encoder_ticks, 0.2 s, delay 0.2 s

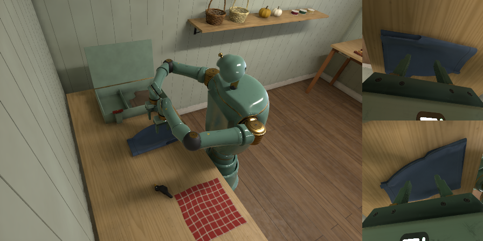R joints 95 49 -87 111 122 -107 -2, 471 -205 122, 0 5 -100, -99 -14 -1, 60. L joints 100 1 -92 86 121 -102 35, 453 -79 122, 1 -5 -100, 99 14 0, 60. Torso joints 269. Base. Camera 725 778 1103, -29 -65 -70, -94 32 10
3131,2603,1063,3315,3436,831,2027,60,3182,2057,998,3027,3419,888,2447,60,269,0,0,2048

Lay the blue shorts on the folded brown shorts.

3038,2589,1054,3303,3317,900,2000,60,3103,2063,966,3022,3321,940,2423,60,269,0,0,2048
